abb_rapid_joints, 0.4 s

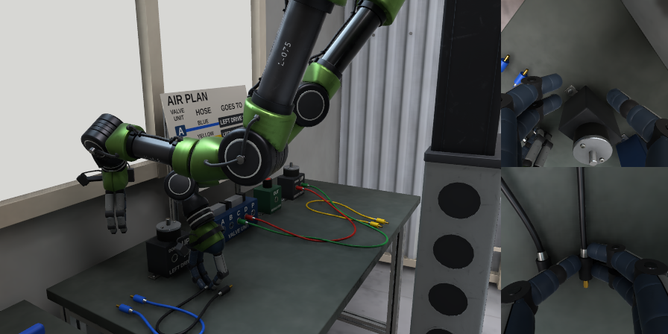R joints -47 32 33 30 -92 46, 376 171 16, 1 0 -100, 99 -10 1, 7, tips 0 -12 144, 12 11 146, -12 13 146. L joints 7 14 84 34 -76 121, 598 222 145, 1 0 -100, 64 -77 1, 45, tips 0 32 146, 12 -30 147, -12 -30 147. Torso joints 771. Base. Camera -152 847 516, 50 -83 -25, -86 -51 -2
T_ROB_R: MoveAbsJ [-46.6,32.3,33.3,30.3,-92.1,46.4], vmax, fine, tool0;
T_ROB_R: g_MoveTo 6.5;
T_ROB_R: Set_thumb [0.0,-11.8,143.9];
T_ROB_R: Set_index [11.5,11.0,146.2];
T_ROB_R: Set_middle [-11.5,12.6,146.3];
T_ROB_L: MoveAbsJ [6.6,13.9,84.2,34.0,-75.6,120.7], vmax, fine, tool0;
T_ROB_L: g_MoveTo 44.7;
T_ROB_L: Set_thumb [0.0,31.6,145.7];
T_ROB_L: Set_index [11.5,-30.3,146.6];
T_ROB_L: Set_middle [-11.5,-30.3,146.6];
Set_torso [770.9];
Set_base [0.0,0.0,0.0];

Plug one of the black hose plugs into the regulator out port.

T_ROB_R: MoveAbsJ [-46.3,23.4,51.0,31.0,-94.8,47.2], vmax, fine, tool0;
T_ROB_R: g_MoveTo 0.0;
T_ROB_R: Set_thumb [0.0,10.6,131.4];
T_ROB_R: Set_index [11.5,-7.8,137.4];
T_ROB_R: Set_middle [-11.5,-6.9,136.9];
T_ROB_L: MoveAbsJ [6.5,13.8,84.4,33.9,-75.6,120.8], vmax, fine, tool0;
T_ROB_L: g_MoveTo 45.0;
T_ROB_L: Set_thumb [0.0,31.2,145.8];
T_ROB_L: Set_index [11.5,-30.6,146.6];
T_ROB_L: Set_middle [-11.5,-30.6,146.6];
Set_base [-0.1,0.0,0.0];
